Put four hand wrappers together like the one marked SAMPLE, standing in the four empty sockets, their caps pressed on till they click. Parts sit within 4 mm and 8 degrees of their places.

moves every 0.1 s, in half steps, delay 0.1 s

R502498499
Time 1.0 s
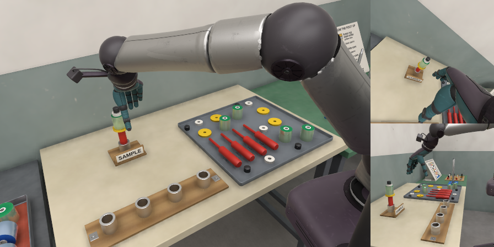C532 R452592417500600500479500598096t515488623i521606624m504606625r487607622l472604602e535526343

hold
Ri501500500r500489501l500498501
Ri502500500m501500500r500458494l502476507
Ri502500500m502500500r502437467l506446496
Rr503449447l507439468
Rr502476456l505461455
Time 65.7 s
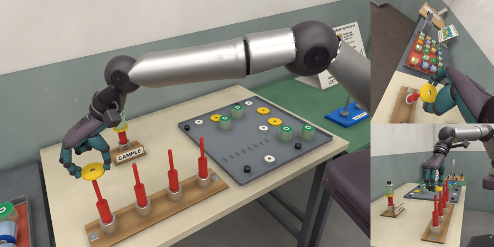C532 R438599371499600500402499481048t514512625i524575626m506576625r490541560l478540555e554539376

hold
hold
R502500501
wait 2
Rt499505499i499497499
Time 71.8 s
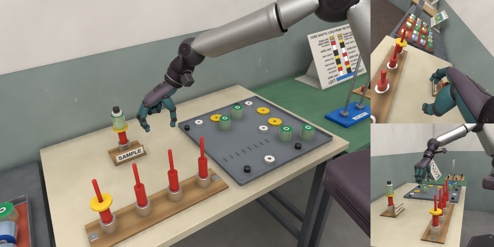C532 R474608428500600499401500488061t515509624i524584625m506585625r490540566l479539559e577522404

R585534622502504501500
R585534624502504501500
R585536624502504501500
R584538626
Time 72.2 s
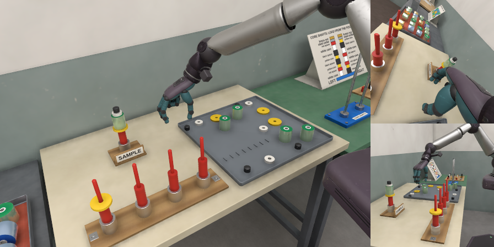C532 R487614448500600499400500491061t515509624i524584625m506585625r490540566l479539559e583523414

R584538626500504500500e528530564
R586538627500504500500e528534564
R585536629502504501500e528538564
R588536627502504501500e530542564
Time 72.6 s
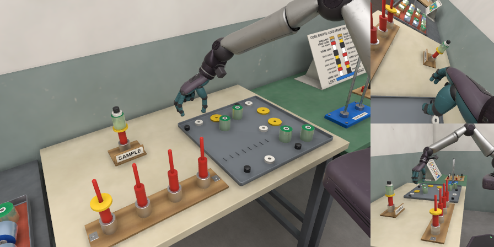C532 R500620468500600499400500492061t515509624i524584625m506585625r490540566l479539559e588528424

R586538627501504502500
R585542622
R579546614500504500500
R571550604502504501500
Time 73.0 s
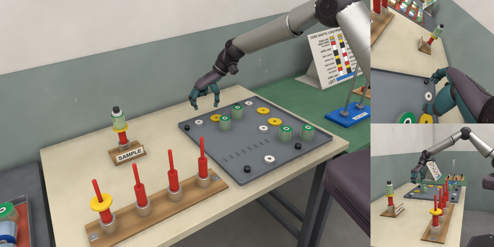C532 R512626488499600500400499494061t515509624i524584625m506585625r490540566l479539559e593534434

R559554582
R544556559
R526552534
R512542516500502500500
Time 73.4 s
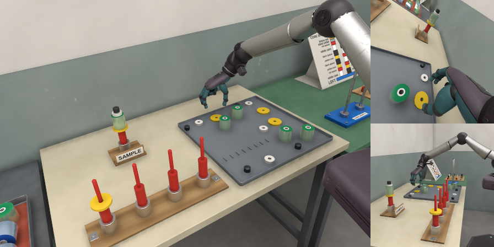C532 R522634502499600500400499496061t515509624i524584625m506585625r490540566l479539559e596543442

R505530505
R502518501
hold
R501504498
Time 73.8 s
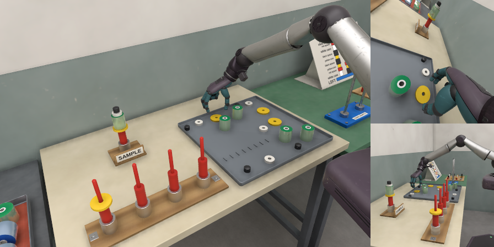C532 R523640504499600500400499497061t515509624i524584625m506585625r490540566l479539559e596547445

hold
hold
hold
R502498499
